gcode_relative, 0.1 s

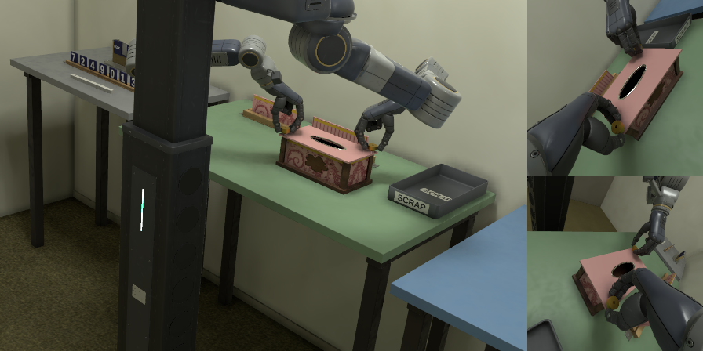R 507 -107 111, 0 -1 -100, -50 87 -1, 25, tips 15 27 124, 24 67 125, 5 67 124, -10 42 56, -22 41 52. L 402 111 112, 0 1 -100, -92 40 0, 25, tips 14 -27 125, 24 -66 125, 7 -67 125, -10 -41 56, -22 -41 52. Base. Camera -1058 -1076 764, 70 60 -39, 68 -73 10

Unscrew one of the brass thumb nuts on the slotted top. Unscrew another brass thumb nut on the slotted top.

T1 G91 G1 X0.3 Y0.6 Z0.0 A0.5 B-0.2 C-9.8 S27.6
T2 G91 G1 X-1.0 Y0.7 Z-0.2 A0.1 B0.2 C-9.7 S32.3
T2 M100 (thumb) -0.1 -0.1 1.0
T2 M100 (middle) 0.0 -0.3 1.0
T2 M100 (ring) 0.0 2.0 1.0
